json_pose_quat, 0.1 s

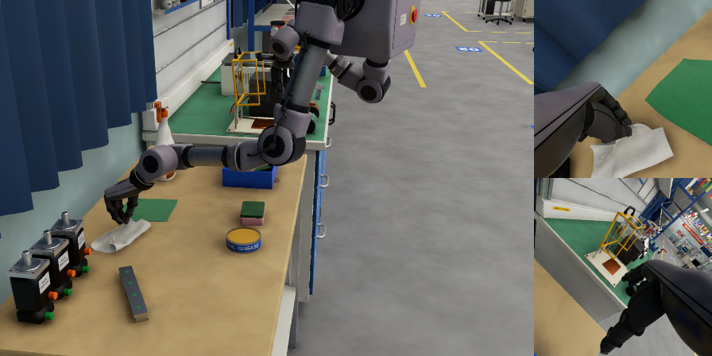R 419 -332 248, -1 -9 -100, 53 -85 7, 96, tips 15 -12 123, 26 105 124, 5 106 125, -16 106 122, -40 102 103. L 526 387 42, 11 3 -99, -98 -15 -11, 0, tips 14 -38 126, 21 -52 126, 5 -49 126, -12 -43 56, -28 -40 51. Base. Camera -453 1479 750, 41 -83 -38, -89 -45 1
{"right": {"position": [0.419, -0.332, 0.248], "rotation": [0.041, 0.961, 0.273, -0.018], "gripper": 0.096, "thumb": [0.015, -0.012, 0.123], "index": [0.026, 0.105, 0.124], "middle": [0.005, 0.106, 0.125], "ring": [-0.016, 0.106, 0.122], "little": [-0.040, 0.102, 0.103]}, "left": {"position": [0.526, 0.387, 0.042], "rotation": [0.044, -0.758, 0.650, -0.031], "gripper": 0.000, "thumb": [0.014, -0.038, 0.126], "index": [0.021, -0.052, 0.126], "middle": [0.005, -0.049, 0.126], "ring": [-0.012, -0.043, 0.056], "little": [-0.028, -0.040, 0.051]}, "base": [0.000, 0.000, 0.000]}

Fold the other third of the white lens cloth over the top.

{"right": {"position": [0.419, -0.331, 0.247]}, "left": {"position": [0.522, 0.385, 0.044], "rotation": [0.067, -0.806, 0.586, -0.043], "thumb": [0.016, -0.051, 0.121], "index": [0.021, -0.047, 0.124], "middle": [0.005, -0.043, 0.124], "ring": [-0.012, -0.042, 0.056]}}
